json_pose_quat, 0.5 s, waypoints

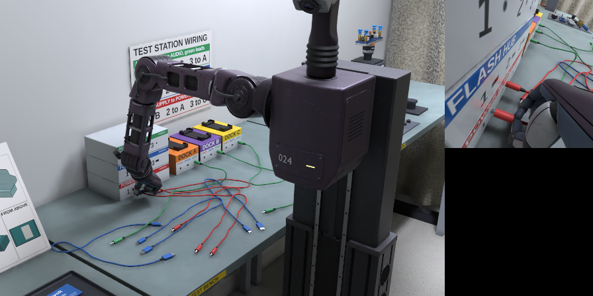R 2 -616 867, 6 -39 -92, -99 8 -10, 0, tips 13 29 91, 16 41 92, 5 38 53, -9 36 47, -19 35 42. Base. Camera 1067 560 1642, -72 -58 -37, -63 78 1
{"arm": {"position": [0.002, -0.616, 0.867], "rotation": [0.110, 0.657, -0.726, 0.171], "gripper": 0.000, "thumb": [0.013, 0.029, 0.091], "index": [0.016, 0.041, 0.092], "middle": [0.005, 0.038, 0.053], "ring": [-0.009, 0.036, 0.047], "little": [-0.019, 0.035, 0.042]}, "base": [0.000, 0.000, 0.000]}

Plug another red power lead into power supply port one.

{"arm": {"position": [0.006, -0.631, 0.868], "rotation": [0.112, 0.658, -0.724, 0.174], "thumb": [0.017, 0.046, 0.081], "index": [0.020, 0.026, 0.079], "little": [-0.018, 0.035, 0.043]}}
